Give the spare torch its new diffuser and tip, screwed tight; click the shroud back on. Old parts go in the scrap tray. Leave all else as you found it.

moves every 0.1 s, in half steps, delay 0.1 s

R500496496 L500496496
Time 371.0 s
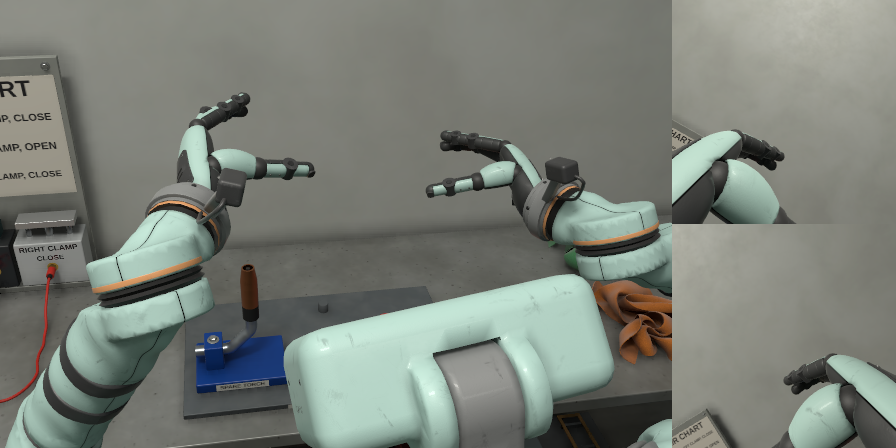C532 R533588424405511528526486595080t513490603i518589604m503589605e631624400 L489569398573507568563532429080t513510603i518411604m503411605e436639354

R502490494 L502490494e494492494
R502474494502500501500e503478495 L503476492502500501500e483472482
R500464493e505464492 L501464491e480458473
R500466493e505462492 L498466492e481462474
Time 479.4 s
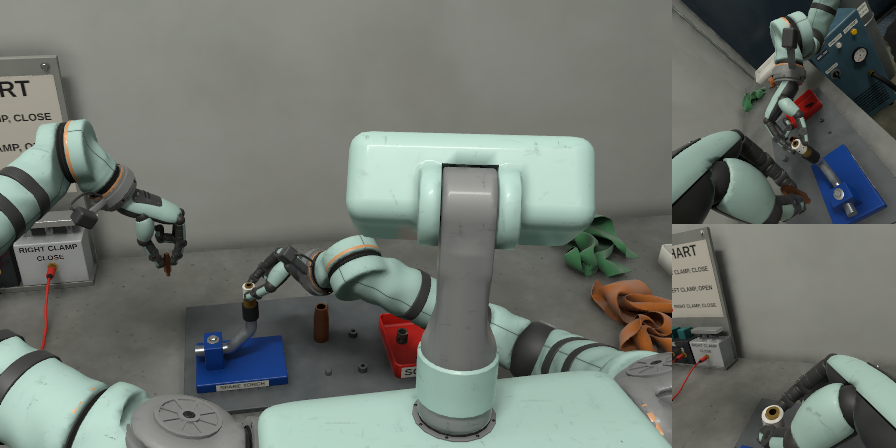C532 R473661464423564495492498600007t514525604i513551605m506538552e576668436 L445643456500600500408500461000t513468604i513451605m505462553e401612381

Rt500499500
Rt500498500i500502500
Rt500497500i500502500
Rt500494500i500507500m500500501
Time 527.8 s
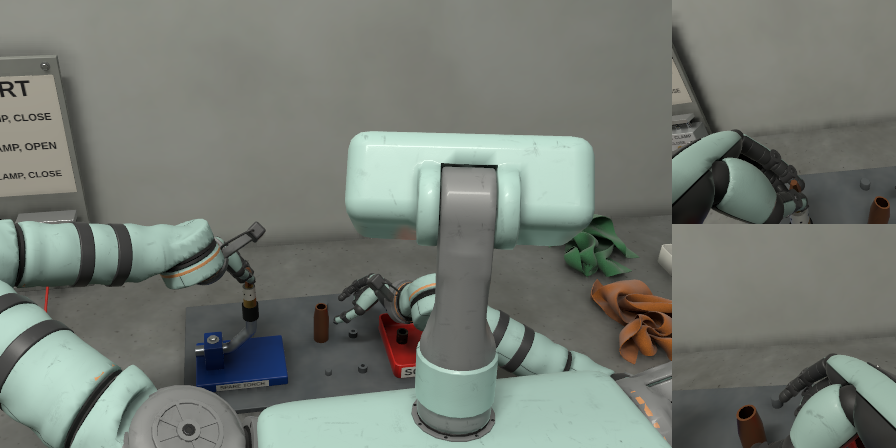C532 R508682480422562510513500599029t513511604i513568605m506537562e604681425 L472655463550581530551500414001t516468604i521455605m505454605e407599384

L504496498499524497500
L505496496501512498500i494520489m499520488
hold
hold
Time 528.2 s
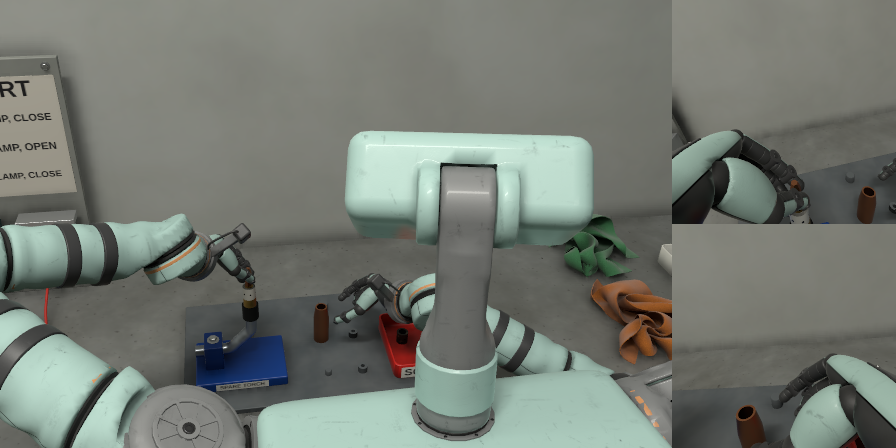C532 R508682480422562510513500599029t513511604i513568605m506537562e604681425 L472655463555581521536501407001t517469604i520455605m504455604e405600381

Lt500477489i497512494m500511494
Lt500498500i500501500m500501500
Lt500501500i501500500m500499500
L508494495t499501500i500499500m499498500
Lt500502499i500499499m499498499
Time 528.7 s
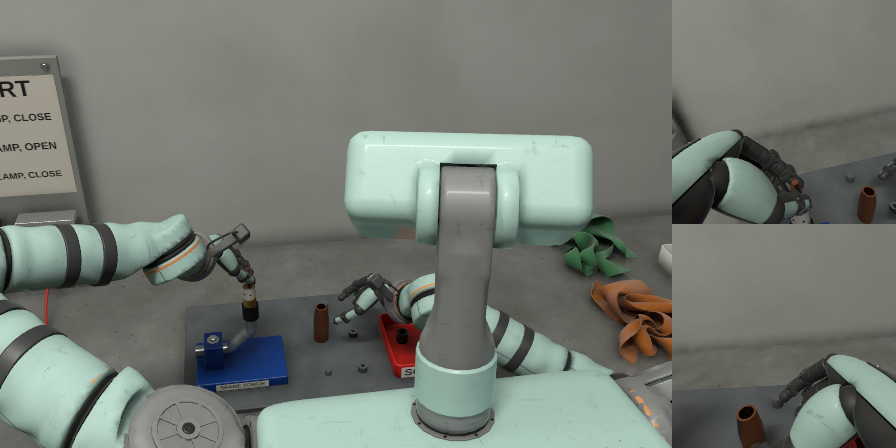C532 R508682480422562510513500599029t513511604i513568605m506537562e604681425 L471655463555581521536500407004t517470605i521453606m505454605e405600381

Li499499499m500498499
Lt498507500i499492499m500492500
Lt497511500i500485499m501484501
Lt497514500i499483499m501482501
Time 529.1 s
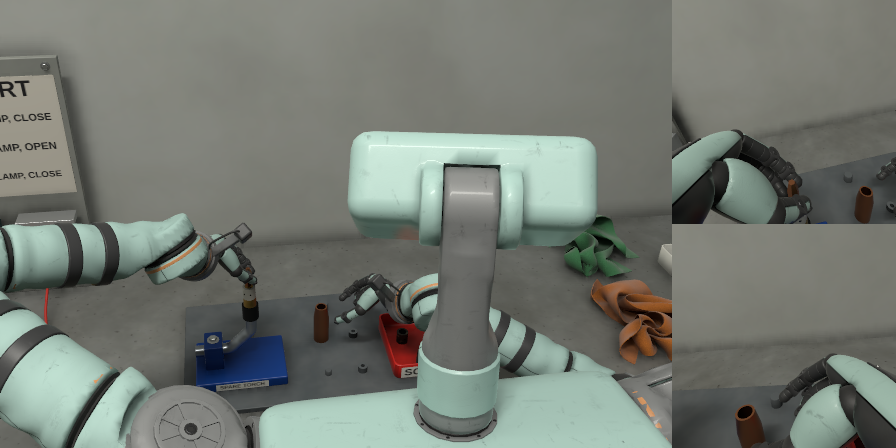C532 R508682480422562510513500599029t513511604i513568605m506537562e604681425 L472655463555581521535500406010t517473604i521450605m505450604e405600381

Lt497511500i500489500m501490500
Lt498506500m500496500
Li500500501
hold
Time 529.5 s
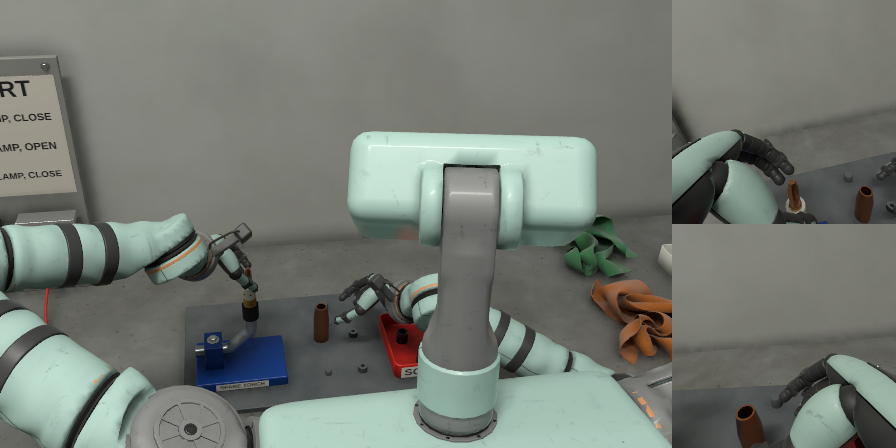C532 R508682480422562510513500599029t513511604i513568605m506537562e604681425 L472655463555581521536500407039t514486604i520434605m505434605e405600381

hold
L498490496
L487474494
L476458489500502500500
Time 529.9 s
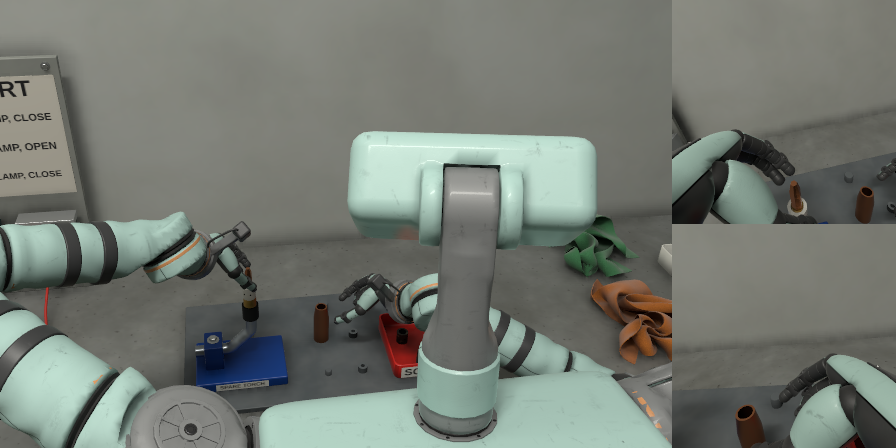C532 R508682480422562510513500599029t513511604i513568605m506537562e604681425 L471653463555581521536500407039t513487604i520435606m505434605e405599381

L468446487501504498500
L463440488501504498500
L460438488501506498500
L463442488500508496500
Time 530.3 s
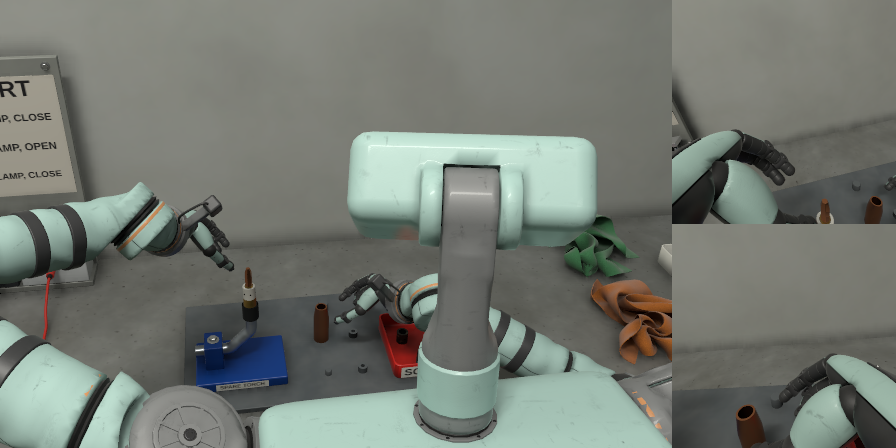C532 R508682479422562510513500599029t513511604i513568605m506537562e604681425 L463642460556580520533500406039t513487604i520435606m505434605e403597371

L468448491500506496500
L478462493501504498500
L492482495
L499494497
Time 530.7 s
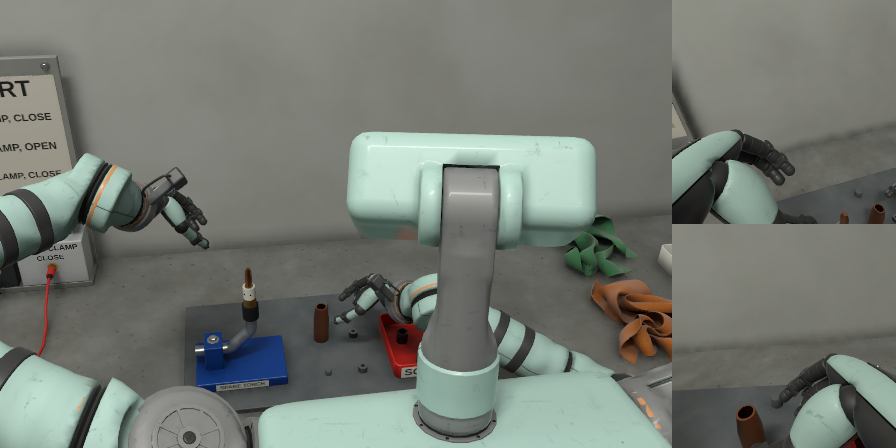C532 R508682479422562510513500599029t513511604i513568605m506537562e604681425 L457633459559579518529500404039t513487604i520435606m505434605e401598364

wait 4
L504498498
hold
hold
R492508502t500502500i500498500
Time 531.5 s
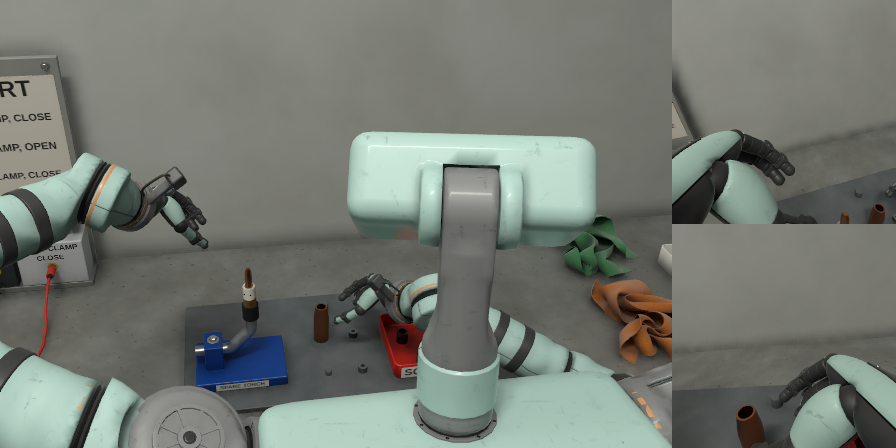C532 R508682479422562510513500599029t513511604i513568605m506537562e604681425 L457633459559579518529500404039t513487604i520435606m505434605e401598363

R480520501t500504500i500496500
R476524501t500501500i500498500
R476524504
R479520503i500501500
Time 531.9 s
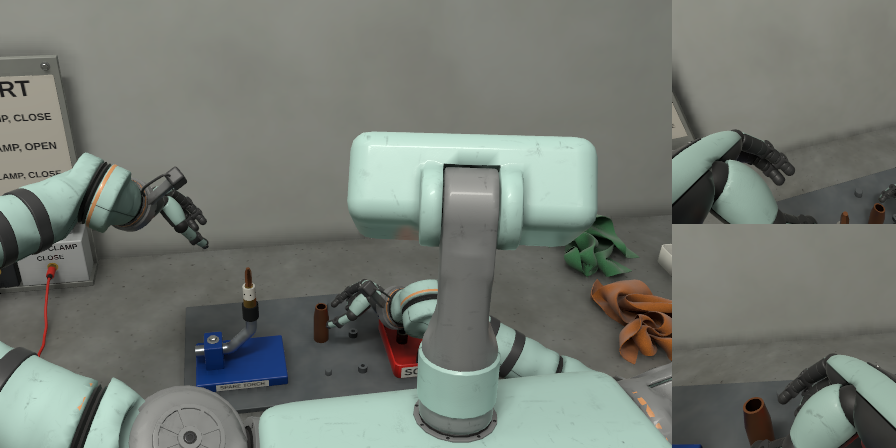C532 R504686480422562510513500599025t513513604i513565606m506537562e600682424 L457633459559579518529500404039t513487604i520435606m505434605e401598364

R483514501
hold
R499500497
hold
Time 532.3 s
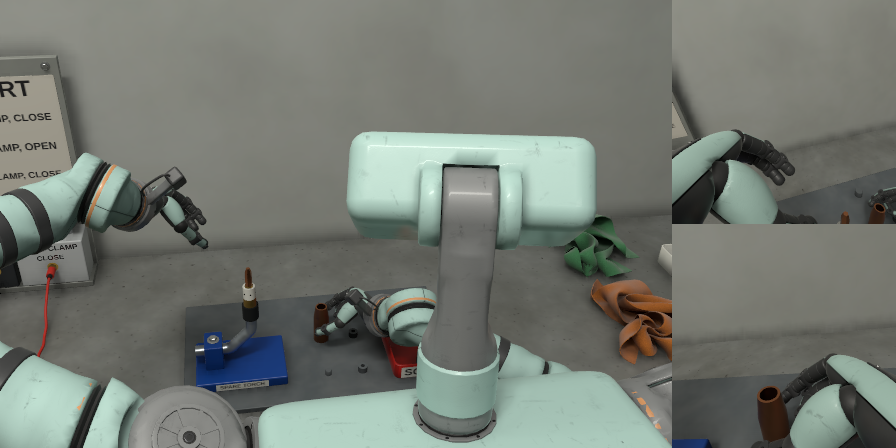C532 R500690481422562510513500599026t513512604i513566605m506537562e597683424 L457633459559579518529500404039t513487604i520435606m505434605e401598364

hold
R503496499t500503500i500497500
Rt500505500i500495500
Rt500505500i500495500
Rt500504500i500494500
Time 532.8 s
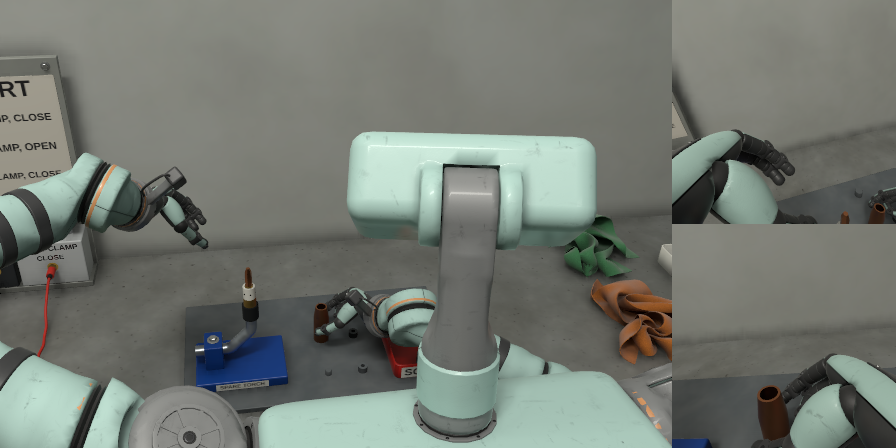C532 R500690481422562510513500599025t513513604i513565606m506537562e597684424 L457633459559579518529500404039t513487604i520435606m505434605e401598363

Rt500504500i500494500
Rt500504500i500494500
Rt500504500i500494500
Rt500504500i500494500
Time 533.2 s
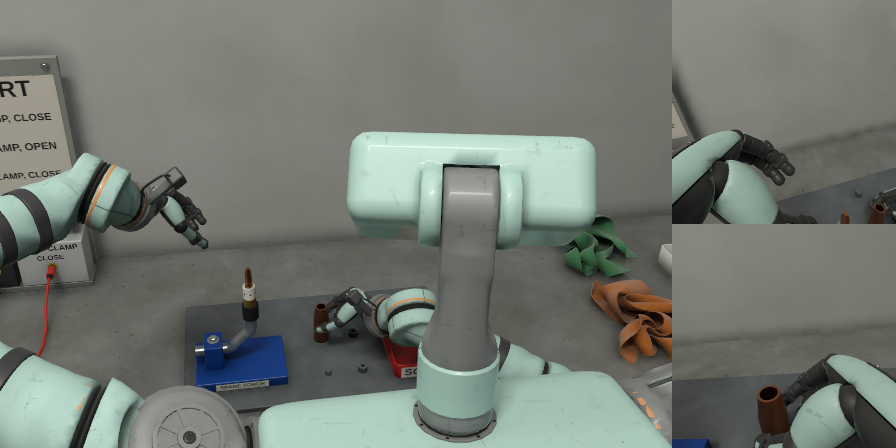C532 R500690481422562510513500599015t513519604i513557606m506537562e597684424 L457633459559579518529500404039t513487604i520435606m505434605e401598363

Rt499500500i500498500
Rt500504499i501494498
Rt500508498i501490497m500500498
Rt501511497i501489496m500500497
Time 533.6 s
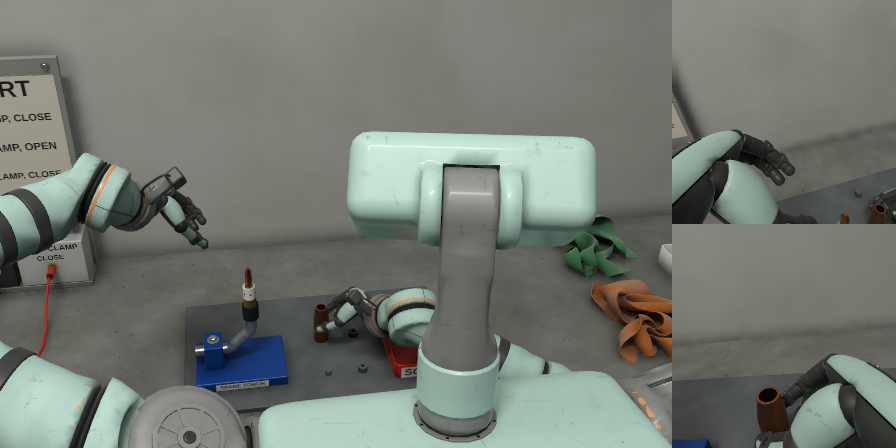C532 R500690481422562510513500599013t513520605i513555606m506537562e597684424 L457633459559579518529500404039t513487604i520435606m505434605e401598363

R504494498
R504484498t501511498i502489497m500500497e503490509
R501470498
R501452498500496500500m500500497
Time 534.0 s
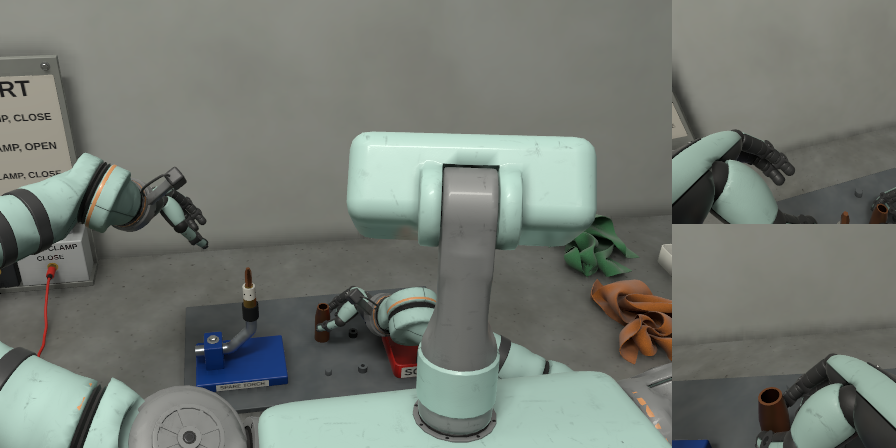C532 R500689481422562510513500599011t513521604i513553605m506537559e597683425 L457633459559579518529500404039t513487604i520435606m505434605e401598363

R503438499500494500500
R503420499501492503500
R503406499501490503500m500500498e503450540
R503398499500488500500
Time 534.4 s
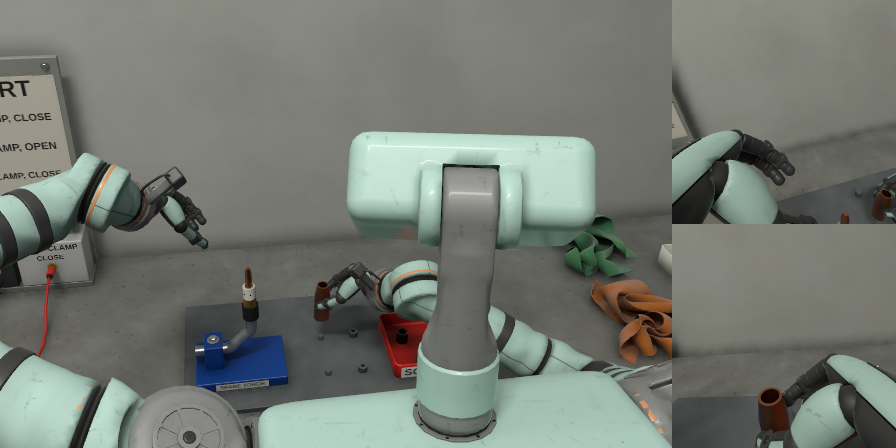C532 R500678481422562508510500600011t513521605i513554605m506537556e597677429 L457633459559579518529500404039t513487604i520435606m505434605e401598363

R503398499500488500500
R501398498500488500500t501511497m500500498
R499400497500488500500
R488408490499488502500
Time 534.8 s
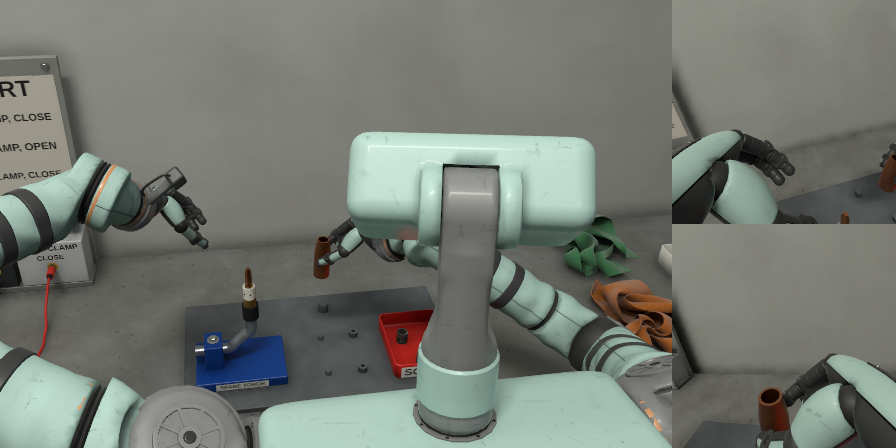C532 R500657481421562501501500600011t513521605i513554605m506537555e597664438 L457633459559579518529500404039t513487604i520435606m505434605e401598363

R474422481501490503500
R462446471502494501500
R452470464500496500500
R448486462
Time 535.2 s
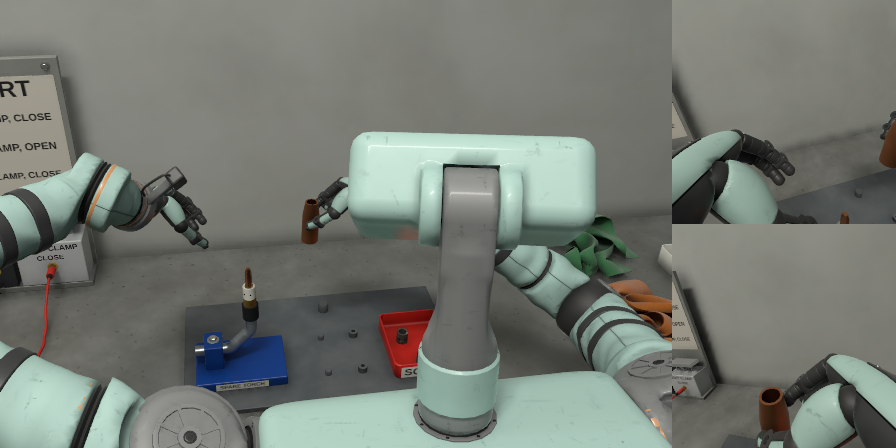C532 R494638477421561494493500600011t513521604i513554605m506537553e591653444 L457633459559579518529500404039t513487604i520435606m505434605e401598363

R450496463
R453502463
R454504464
R457504467
